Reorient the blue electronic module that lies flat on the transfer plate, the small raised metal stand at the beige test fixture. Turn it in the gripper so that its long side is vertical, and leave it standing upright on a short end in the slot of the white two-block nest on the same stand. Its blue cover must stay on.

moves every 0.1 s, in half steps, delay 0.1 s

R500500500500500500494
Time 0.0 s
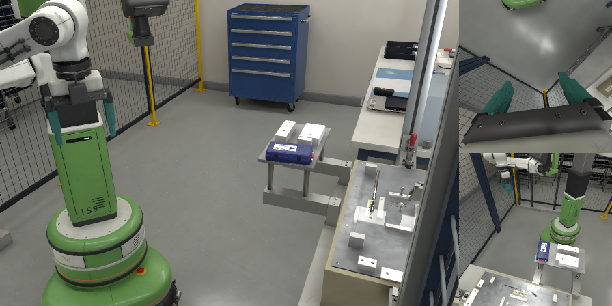C527 R428589443500600500592500539094e352562431

R509502503502506499500e504490499
R525504510502514499500e509468496
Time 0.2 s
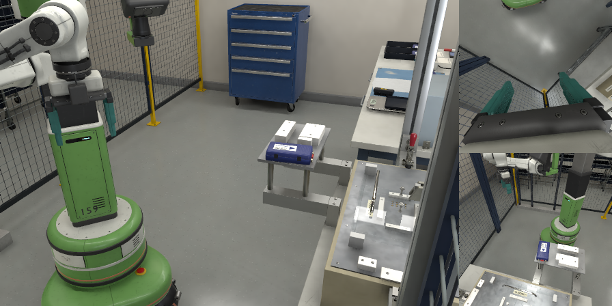C527 R428590443500600500593499538094e353562431

R545506518502524496504e522454493
R562508526505534492514e537464488
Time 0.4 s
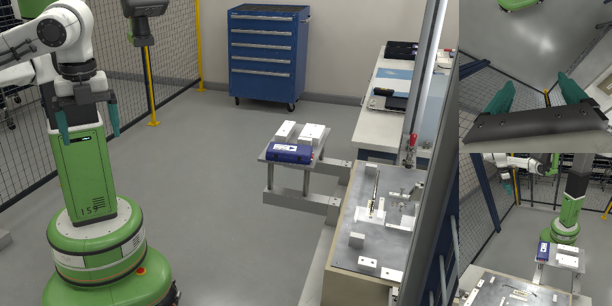C527 R431590444501600501594499533088e353559431

R581512533506546491500e561478480
R600514540508556490500
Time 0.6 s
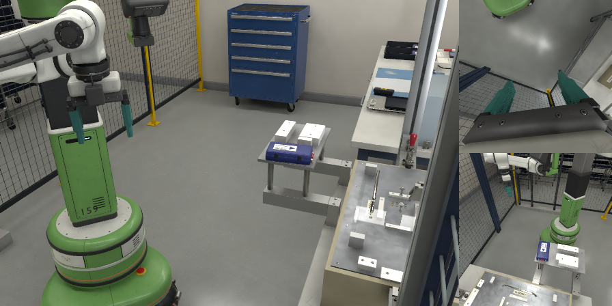C527 R439591447504600502598496519088e357555430

R611516545507562493500
R616514546507568493494
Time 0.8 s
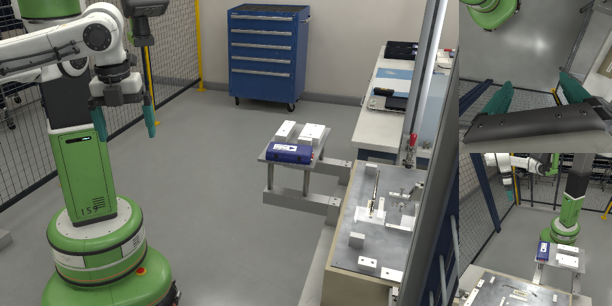C527 R450593451507600504600493497094e366553427

R623514549507570493500
R627514548506570494500
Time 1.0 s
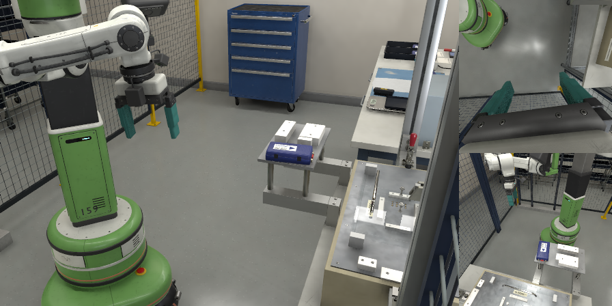C527 R466595457511599504593491465094e384549424

R628514550507570496504
R628514550507570496500
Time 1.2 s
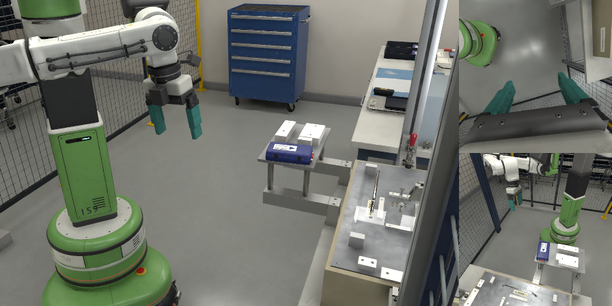C527 R476596461512599503585491448088e392548424

R626516554507570496500
R622516559506570494500
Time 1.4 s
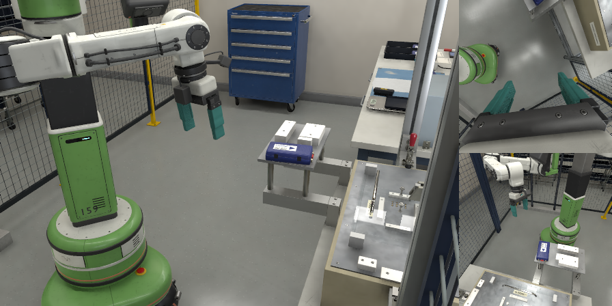C527 R490598466514599503568492427088e406546425

R617516562506570494500
R611516564507570496500
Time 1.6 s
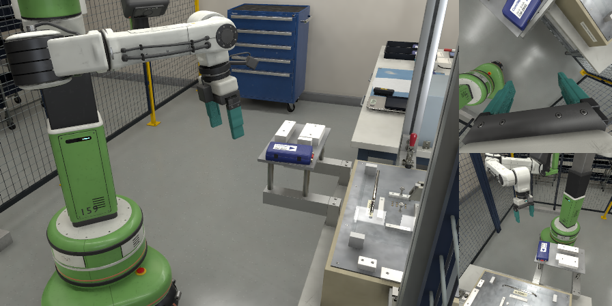C527 R503600473516599501547493412088e420545429

R607516561506570494500
R603516559507566493500e600508559
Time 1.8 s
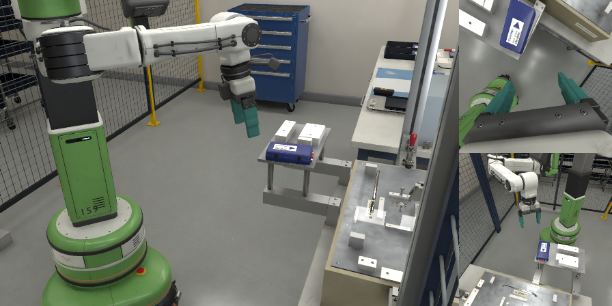C527 R518602481518598498516495401088e438544437

R593512551506558494500e584512555
R579512541504550495500
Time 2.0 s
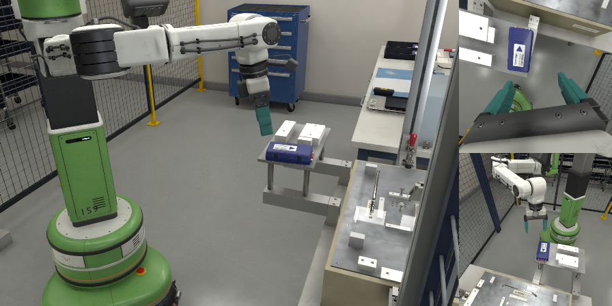C527 R526603486519598497499498400088e443544440

R562506529501540494500
R544504519502528496500
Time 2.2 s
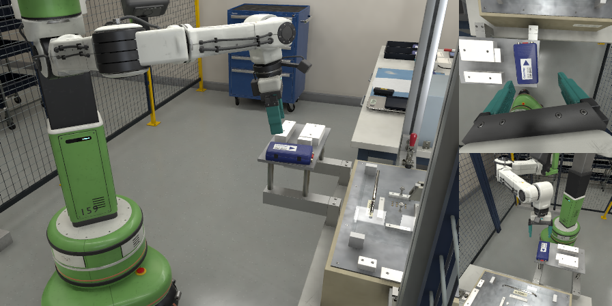C527 R534604490519598495482499402088e451545446

R525502510502516496500
R510502505
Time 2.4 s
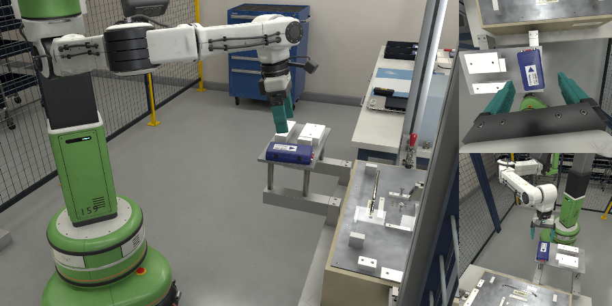C527 R538605491520598494473500404088e456546450

hold
hold
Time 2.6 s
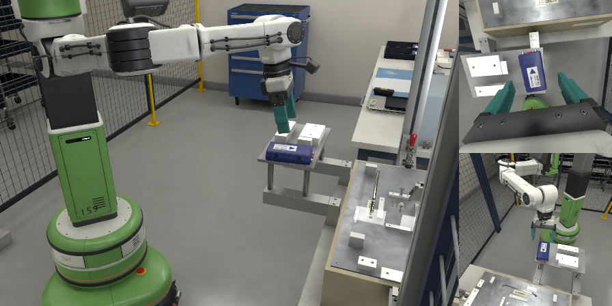C527 R538605491521598494472500404088e456546451

R500500500
R504510499
R510524501
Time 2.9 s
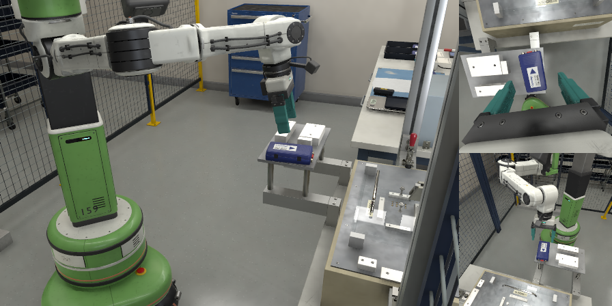C527 R538605491521598494472500404088e457546451

R515538505
R519548504
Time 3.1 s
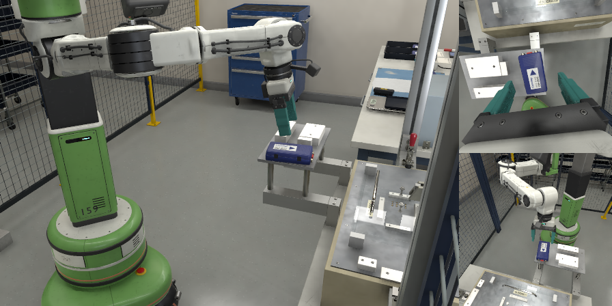C527 R539607491521598494472500404088e457547451

R520558501
R520562501498498501500
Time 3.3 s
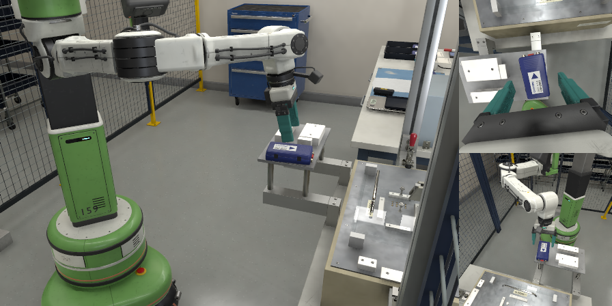C527 R541613492521598494472500404088e459550452

R514556500
R511546498
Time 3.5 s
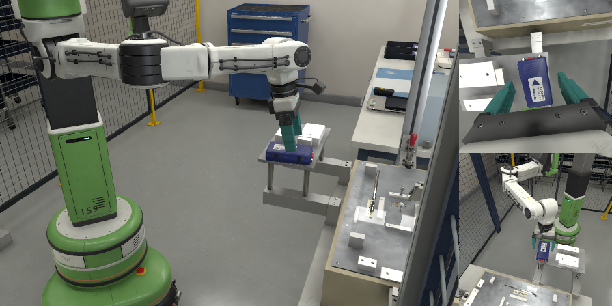C527 R544619492520598494472500404088e461554454

R506532498
R504520499
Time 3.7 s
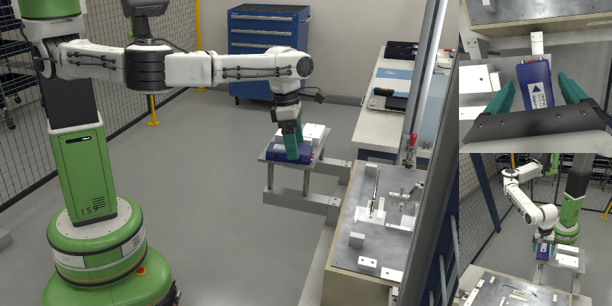C527 R545625492520598494473499404088e462557455

R503508501
hold
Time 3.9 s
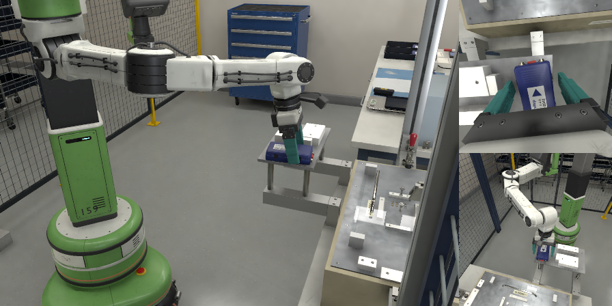C527 R545627492520598494473499404088e463559455

R500500500
R500500500502500499460
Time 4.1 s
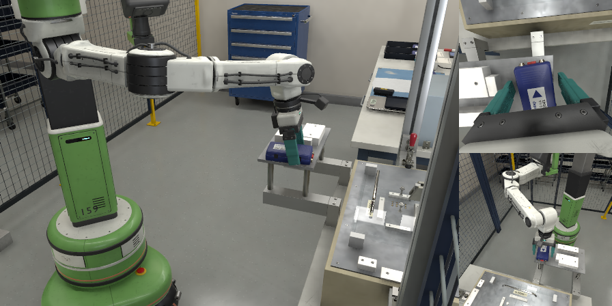C527 R546627492520598494473499404088e463559455

R500500500500500500460
R498498501500500500460
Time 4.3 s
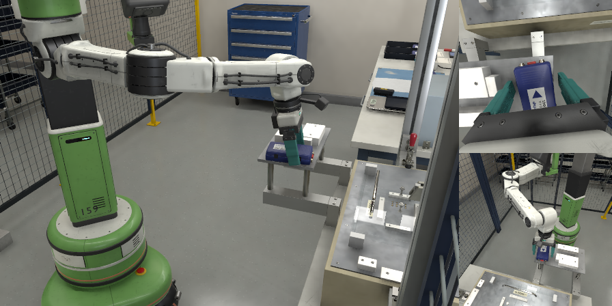C527 R546628492520598494473500404088e463559455

R498498501
hold
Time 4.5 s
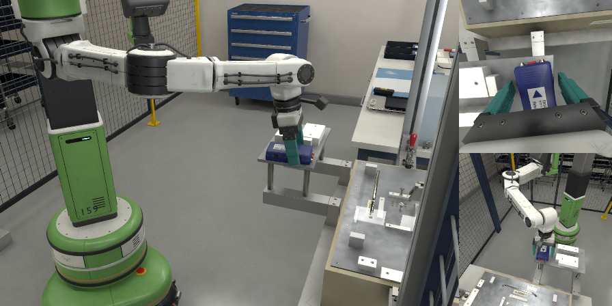C527 R546627492520598494473500404087e463559455

R500500500500500500460
R500500500500500500460
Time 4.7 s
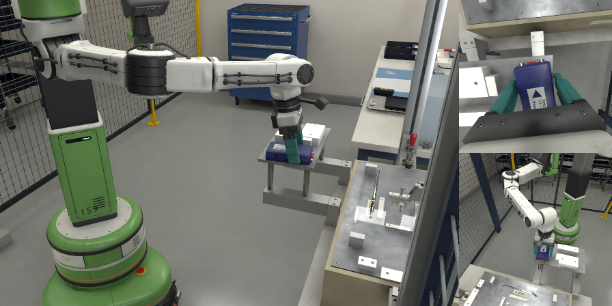C527 R546627492521598494473500404066e462559455

R500500500500500500460
R500500500500500500490
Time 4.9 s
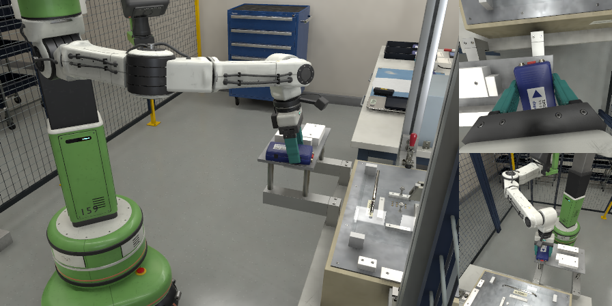C527 R546627492520598494473500404066e462559455

R500500500500500500490
R500500500500500500490
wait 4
R500484500
R500468500501498497500
R502454503502490489500
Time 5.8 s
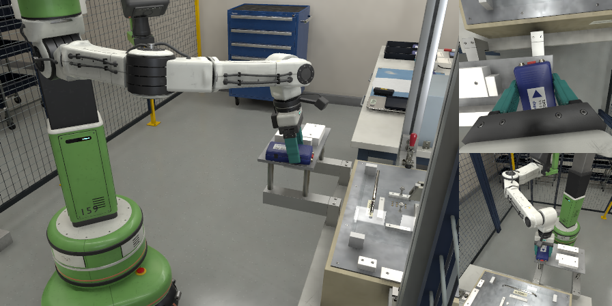C527 R546627492520598494473500404066e462558455

R505448504506480480500
R508452505511468469500
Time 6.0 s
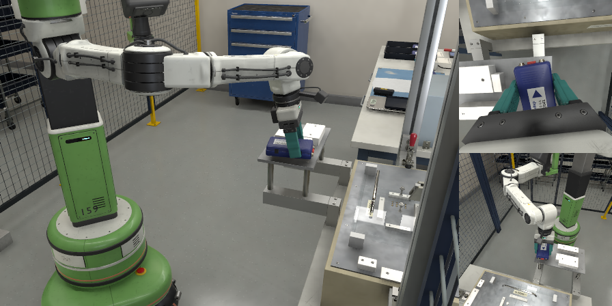C527 R546622492524597495476501403066e461556453

R509458506514462462500
R510464508515460457500
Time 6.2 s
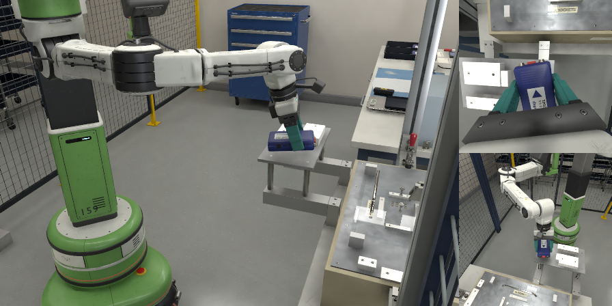C527 R547617492535594502487507401066e456556448

R512464511517462453500
R511466510518466450500
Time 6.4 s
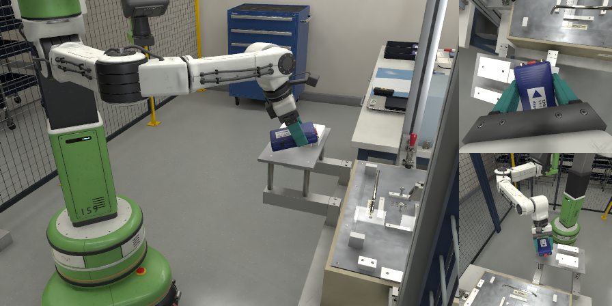C527 R548613493548587513504512401066e450559442

R511468510518468447500
R512468511519472445500
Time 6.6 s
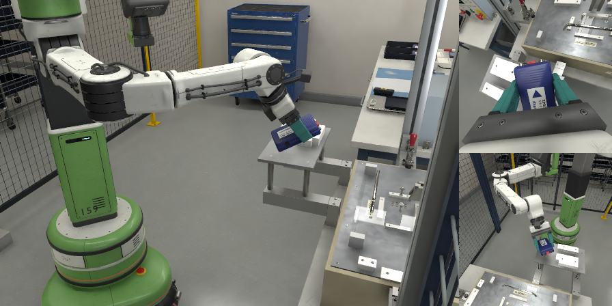C527 R549610494560576525519516403066e443566438

R512466511521478444500
R512466511519484442500
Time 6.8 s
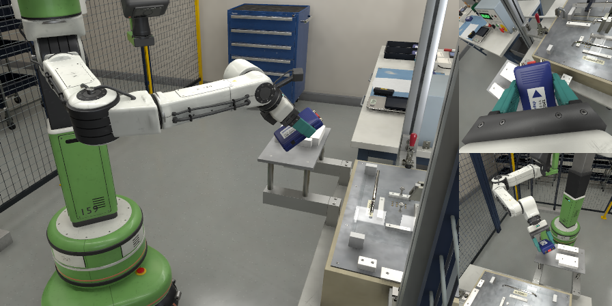C527 R550606495571560536533517407066e436577435

R511466510521490441500
R510466512520498439500
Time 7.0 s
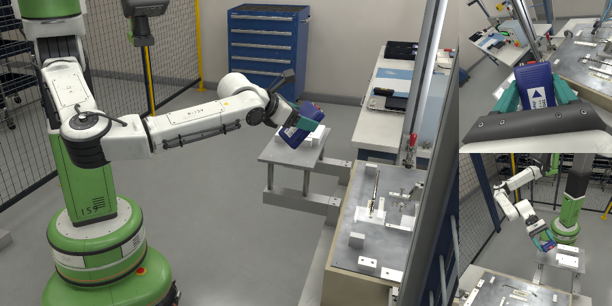C527 R552603496579542545542516411066e431589435

R510468515518506440500
R509474518514512445500e483634587
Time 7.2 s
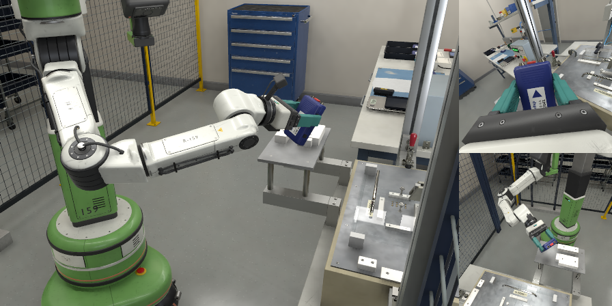C527 R553599497585520548547512412066e428605440

R507480522512516452500e491622604
R504484524509518458500e497612619
